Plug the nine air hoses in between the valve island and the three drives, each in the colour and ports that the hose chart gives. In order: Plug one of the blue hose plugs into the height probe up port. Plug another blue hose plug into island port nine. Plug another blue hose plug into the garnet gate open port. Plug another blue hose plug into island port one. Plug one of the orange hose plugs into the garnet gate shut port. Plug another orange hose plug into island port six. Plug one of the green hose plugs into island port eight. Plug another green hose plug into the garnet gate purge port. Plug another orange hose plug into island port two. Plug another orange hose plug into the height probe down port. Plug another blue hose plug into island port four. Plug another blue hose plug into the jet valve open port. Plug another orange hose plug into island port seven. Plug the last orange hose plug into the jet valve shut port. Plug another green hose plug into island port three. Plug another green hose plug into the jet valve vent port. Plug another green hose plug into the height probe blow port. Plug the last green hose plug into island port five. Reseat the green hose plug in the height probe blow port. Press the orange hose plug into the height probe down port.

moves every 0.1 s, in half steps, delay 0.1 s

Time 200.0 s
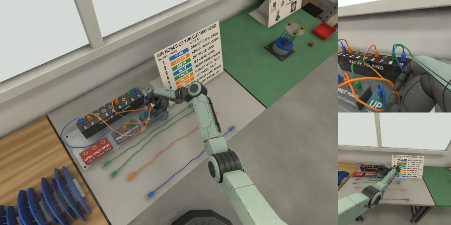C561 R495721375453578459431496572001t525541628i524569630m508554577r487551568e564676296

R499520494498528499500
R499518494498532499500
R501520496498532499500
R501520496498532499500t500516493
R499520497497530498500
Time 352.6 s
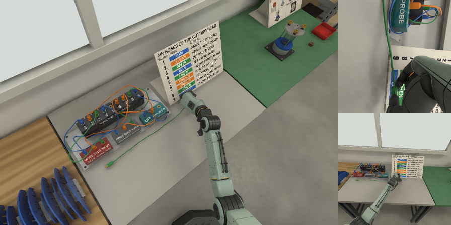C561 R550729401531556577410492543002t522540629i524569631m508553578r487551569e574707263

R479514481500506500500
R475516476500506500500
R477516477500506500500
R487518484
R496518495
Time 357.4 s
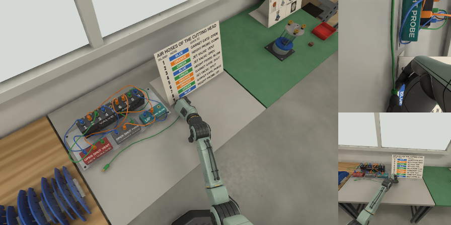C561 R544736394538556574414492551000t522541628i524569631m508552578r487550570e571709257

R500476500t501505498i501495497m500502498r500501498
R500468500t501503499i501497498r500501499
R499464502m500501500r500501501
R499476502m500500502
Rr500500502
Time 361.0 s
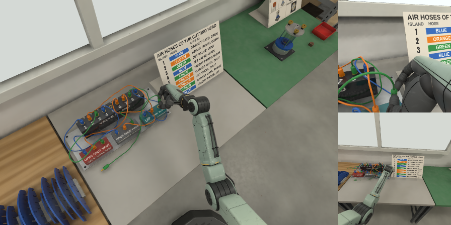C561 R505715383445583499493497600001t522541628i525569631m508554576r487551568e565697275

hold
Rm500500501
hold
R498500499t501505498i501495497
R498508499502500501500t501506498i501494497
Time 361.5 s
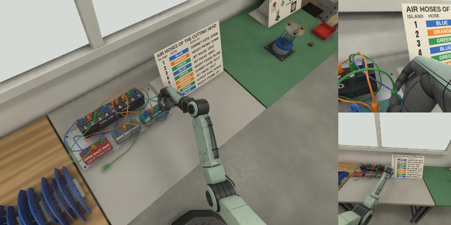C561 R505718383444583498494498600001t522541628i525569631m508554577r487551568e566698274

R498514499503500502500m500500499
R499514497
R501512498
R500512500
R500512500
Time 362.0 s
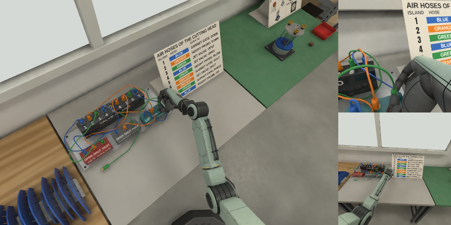C561 R505721383443582499494497600001t522541628i525569631m508554576r487551568e566699273

R497510501
R497510501t501507497i501493497
Rt501508497i501492496
R497508501t501509496i502491495
Rt501511496i502490495
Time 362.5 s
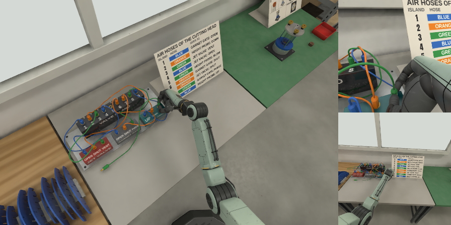C561 R504723383443582499494497600001t522541628i524569631m508554576r487551568e566699273

Rt501512495i502489494
Rt501513494i502487493
hold
Rt502516492i503485491
R500504500t502517492i502485491
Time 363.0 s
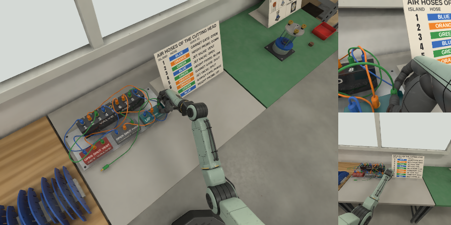C561 R504723383443582499494497600001t522541628i526568631m508554576r487551568e566699272

R498506499
R498510499
R498516499
R496520499
R496522499
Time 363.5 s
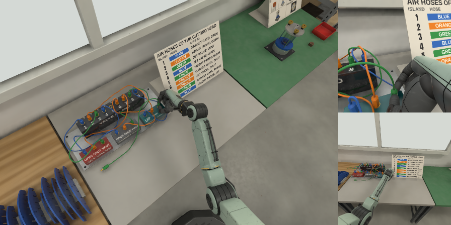C561 R504723383442582500494496600001t522541628i524568631m508554576r487551568e566700272

R496524499
R494526501
R494522501
R496516499
R498504499
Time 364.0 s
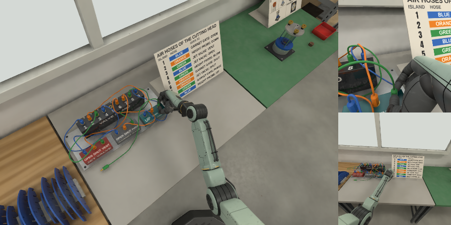C561 R504724383442582500494496600001t522540628i525568630m508554576r487551568e566700272

R500496500
R500496500
hold
hold
R500494500
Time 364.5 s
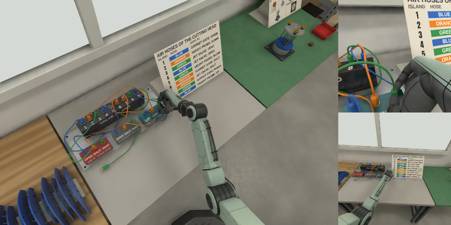C561 R504724383443582499494497600001t522541629i525568631m508554576r487551568e566700272

R500488500t502514493i503486492
R506472499t502513493i503487492
R510450500t502512494i501488493
R514422500502502501500t503511495i499490494
R518408498500504500500t504509495i500491494
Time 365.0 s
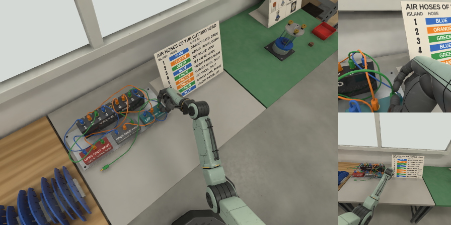C561 R506717383443582499494497600000t521544628i526565630m508554576r487551568e566699273

R517408490498504496500t501498503i499506504m500499513r500497512
R512414479499504494500t500498503
R513438448499504494500i499505503
R517462417498504496500
R517484400496506495500i500501500
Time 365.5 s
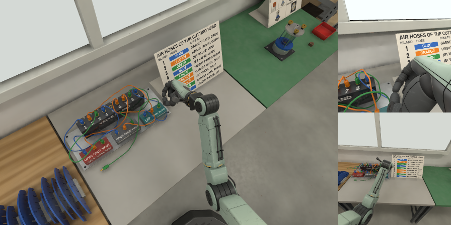C561 R510695375445583503499496600000t522545629i525567631m508552589r487548580e566698275

R510500396497506493500
R500514396497506493500
R488522396497506493500
R471530401497506493500
R454536411496506495500
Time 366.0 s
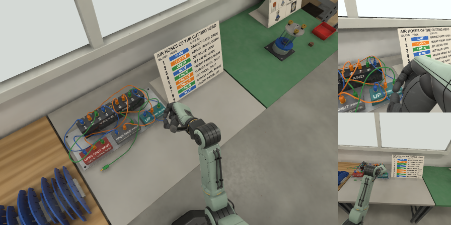C561 R510696347449586507507496600000t522545629i525568631m508553589r487548580e566709256

R437542421496508495500
R428542432497508493500
R423540439497506493500
R423536443497506493500
R419536445499508494500
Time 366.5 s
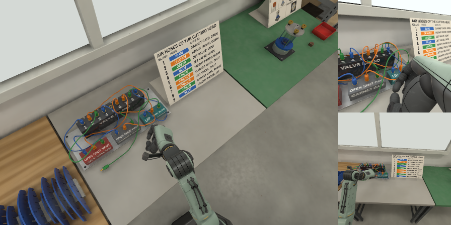C561 R492707327455589509514497599000t522545629i525568631m508553589r487548580e562714240

R415536447499508494500
R413536451499506494500
R413534454499506494500
R411534460499506497500
R410534468499506497500
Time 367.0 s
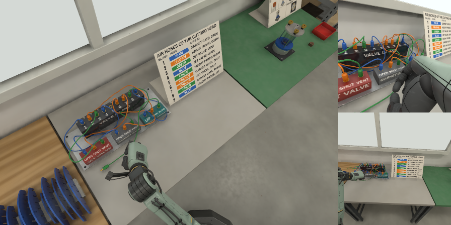C561 R466718313460591512522496598000t522545629i525568631m508553589r487548580e550712235

R411532478499506497500
R414532488499504497500
R431538495499502497500
R453544498499502497500
R478546500500502500500
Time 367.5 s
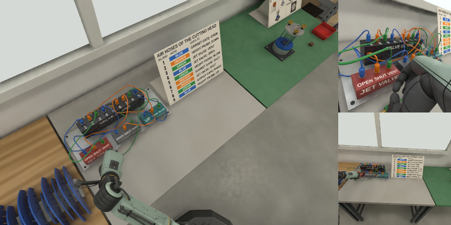C561 R447727309464592513525496597000t522545629i525568631m508553589r487548580e538707236

R496544502
R502534501
R500526500
R500524500
R502524501
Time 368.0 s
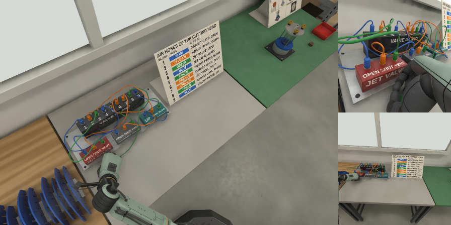C561 R444735309463592514526496596000t525548626i525568631m508553589r487548580e538707235

R509520494t496495504
R515518486
R520516482t494493505
R522516478t493491506
R522518478t492490506
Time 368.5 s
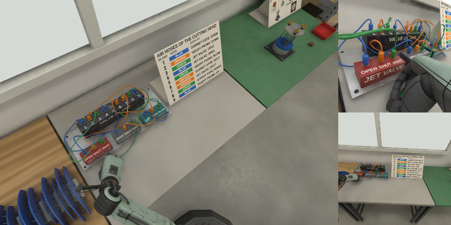C561 R446735306463592514526496596000t525550626i525568631m508553589r487548580e539708234

R518518481t494491506i499499500
R509512490t497494504
R500506500t503503499i500499500m500500499r500500499
R497504501t504504498i500501502m500500501r500501500
Rt503505498i499502502r500500501
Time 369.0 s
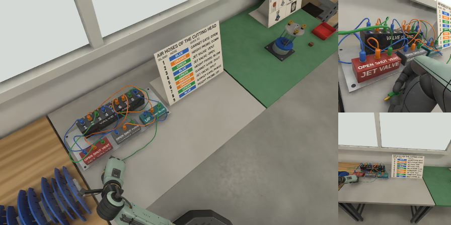C561 R449735304464592514526496596000t520543630i525566629m508553589r487548579e542710232

Rt502502499r500500501
Rt501501499
Ri499503502
Rt500498500i499505502
Rt499494500i498509502
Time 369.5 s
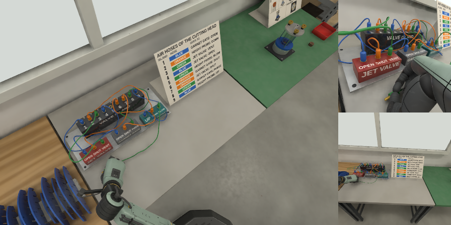C561 R449735303464592514526496596000t523546628i525566630m508552590r487548580e542709232

Rt500491500i498514502
Rt500490501i498516502
Rt500494501i498514502
Rt500497500i498511502
hold
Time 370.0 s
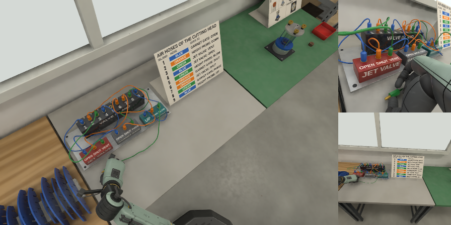C561 R448734303464592514526496596013t522535629i523582630m508553590r487548580e542709232

R504502501i499502501
R502494501i501495500
R502484501i501492499
R502476501i501493499
R504472501500494500500
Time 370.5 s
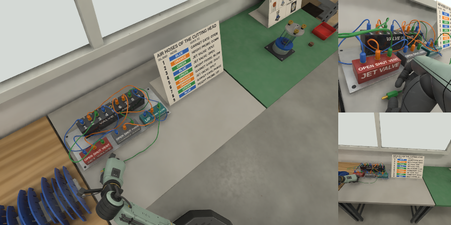C561 R449733304464592514526496596013t522534628i523581631m508553590r487548580e542709232

R508476503500488500500
R508488503497478501500
R506498502497470501500
R505500503497466501500
R505502503497464501500
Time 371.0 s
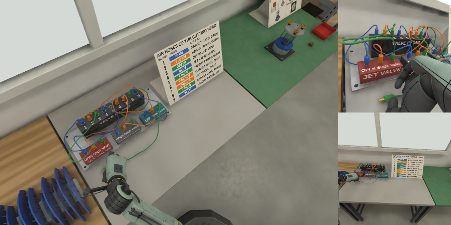C561 R450729304462593503504498600012t523535628i523579631m508553590r487548580e547711233

R505502503499464502500
R502500504499466502500
R503500502497466501500
R503502502497466501500
R503502502496466502500
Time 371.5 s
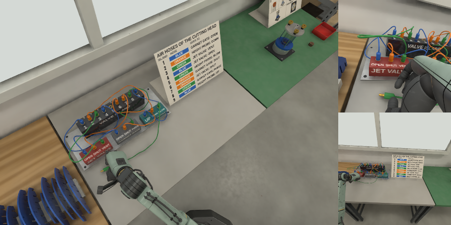C561 R451729303463592490473499596012t523535628i523579631m508553590r487548580e551712236

R503500502496466502500
R505500503497466501500
R505500503497466501500
R503500502497466501500
R503502502499468502500
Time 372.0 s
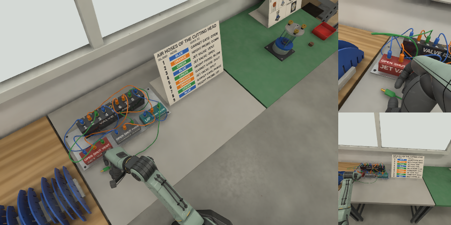C561 R453729303468592476443501582012t523535628i523579631m508553590r487548580e552711241

R504514501499476502500
R506522502499488502500
R503514502500496500500
R502504501
hold
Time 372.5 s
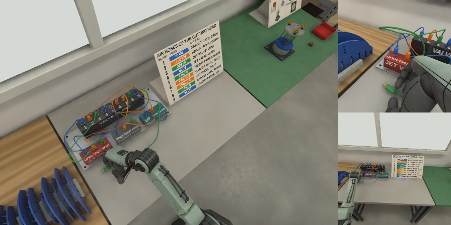C561 R454733303472592471431501572012t523535628i523579631m508553590r487548580e552710244

hold
R499488502499506502500
R498480503499514502500
R496484502500522500500
R496494499500528500500
R496498499500532500500
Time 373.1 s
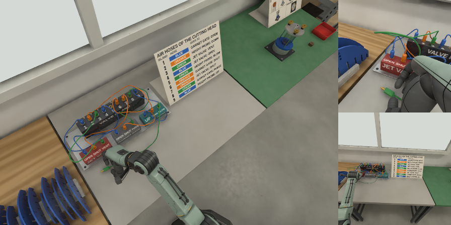C561 R453730304468591474439501579012t523535628i523579631m508553590r487548580e552710243

R497500501498534499500
R494498501500534500500
R494500501501532498500
R496500502501532498500
R496502502500532500500
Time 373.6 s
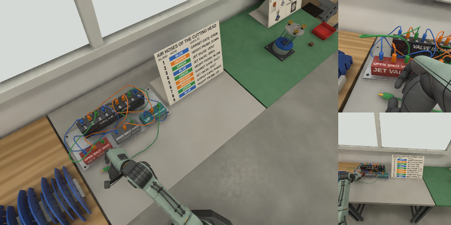C561 R451729305462591486469502595012t523535628i523579631m508553590r487548580e551712237

R497512501500524500500
R499522502500514500500
R499516502
hold
R500500500
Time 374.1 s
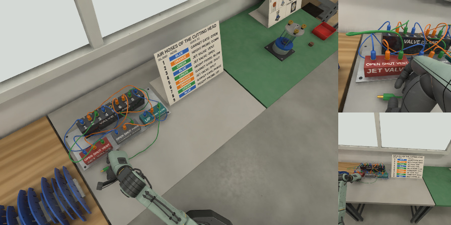C561 R451732306459591492485502599012t523535628i523579631m508553590r487548580e550712236

hold
R498502499
R491514496501500498500
R482526495
R484528494
R491522496
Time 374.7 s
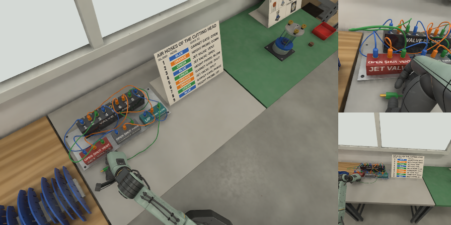C561 R448736305460591492485502599012t523535628i523579631m508553590r487548580e550712235

R497512498
Rt500498500
Ri500499500
Rt500502499i501495499m500500497r500500497
Rt500507498i501491497m500499496r500500496
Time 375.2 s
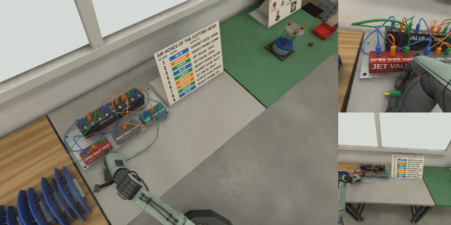C561 R447738305460591493485501599012t523534628i523578630m508553590r487548580e550712235

Rt500508498i501491497
Rt500507498i501494498m500500496r500500496
R502504501t500504500i500497500m500500496
Rm500500496r500500497
Rt500504500i501497500m500500496r500501497
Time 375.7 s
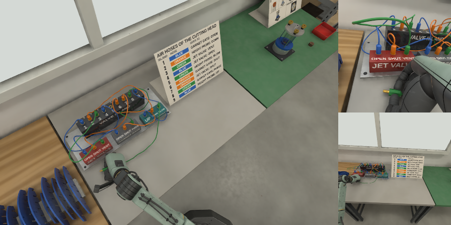C561 R447738305460591492485502599001t523540627i525570628m508552583r487549574e550712235

R502506501t500505499i501495499m500500496r500501497
Rm500500496r500501497
Rt499506499i500495499m500500497r500501497
Rm500501498r500501497
Ri501495498m500501498
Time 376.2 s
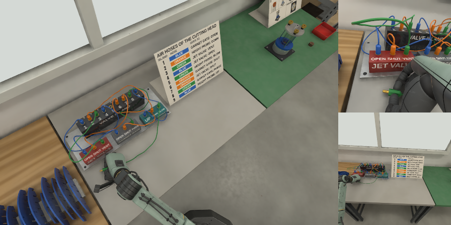C561 R447738305460591492485502599001t524541627i525569629m508552578r487550570e550712235

R502508501t500506498i501494498m500502499r500501498
hold
hold
R502504501
R500496500
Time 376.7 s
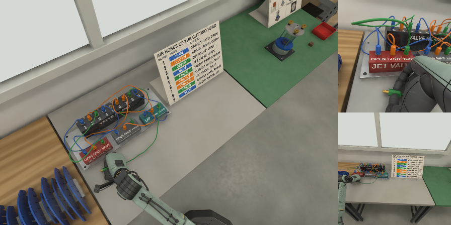C561 R448738305460591492485501599002t523541628i525569629m508554576r487551567e550712235

R500488500
R500478500t500505498i501496498m500500499
R500466500t500503499i501498499
R500462500t500502499i500499499m500500501r500500501
R500476500m500499502r500500502
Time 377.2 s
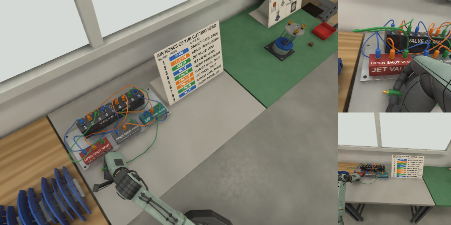C561 R448733305460591492485502599002t523541628i525569630m508554576r487551567e549711236

Ri500498499
Rt500503499i501497500m500499502
hold
hold
hold
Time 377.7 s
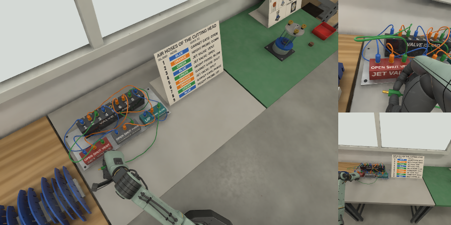C561 R448730305460591492485502599002t523540628i525569630m508553578r487551569e548711236

R501478503501500498500t500504498i500496498r500499501
R501454506503498495500t500505498
R498436513511494488500m500501499r500500499
R497426522517492482500
R497426527520490477500t501505498i501495498m500501498
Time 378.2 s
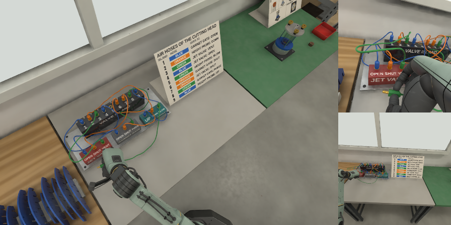C561 R448722306464593495483498598001t523541628i524569630m508553578r487551570e544709239

R497430529522488474500i501496498
R497438529522488474500
R499444531521488476500
R499448533521488476500
R498452535521488476500t500505498
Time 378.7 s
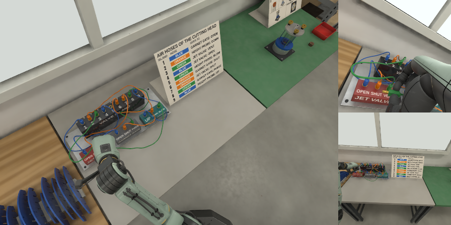C561 R448703315486598512470484594002t523541628i525569630m508554577r487551568e532701245

R499456538524488475500t500506498i500495498
R500462543524488475500t501507497i501494497
R499472548523488477500t501508497r500501499
R499482552523488477500t501508496i502493496m500500499
R497490554523488477500t501509496i502492496
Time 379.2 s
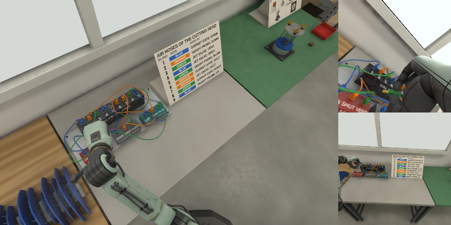C561 R449692328506594533454474585001t523541629i525569630m508554576r487551568e524694249

R497496554523490477500i501492496
R499498552523488477500
R497498551523488477500
R497500554523488477500
R498500557523488477500
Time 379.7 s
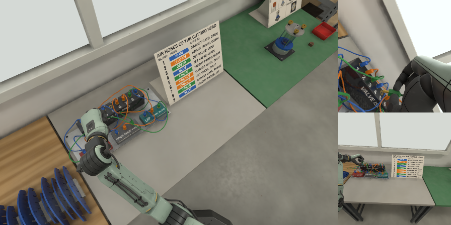C561 R449690344523582553439470573001t523541629i525568630m508554576r487552567e522691253

R498502557523488477500
R498504557523488477500
R499508559523486477500
R497510561523486477500
R498518564523486477500
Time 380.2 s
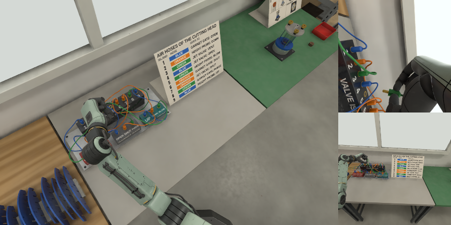C561 R449690361533562572424472559001t523541629i525568630m508554576r487552567e522688257

R501530563523488477500
R501546544521488480500
R500558524517490485500
R502556508510494492500
R502544501505496496500
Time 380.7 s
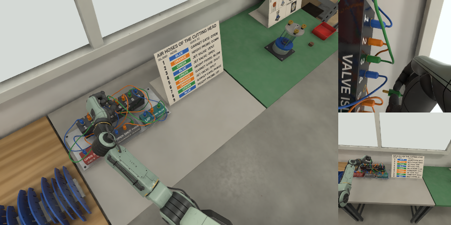C561 R449698375535539585414479546001t523541629i525568630m508554576r487552567e524687261

R500524500
Rt501507497i501495498
Rt500504498i500497499
hold
Rm500500501
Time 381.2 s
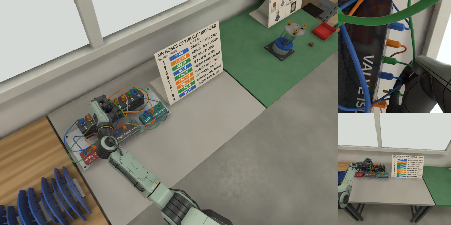C561 R449704376535537586413479544001t523541629i524569630m508554576r487552567e525688260

Rr500499501
hold
hold
hold
hold
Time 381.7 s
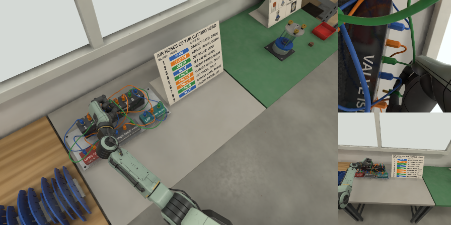C561 R449704376535537586413479544001t523541628i524569630m508554576r487551568e525688260

hold
hold
hold
hold
hold
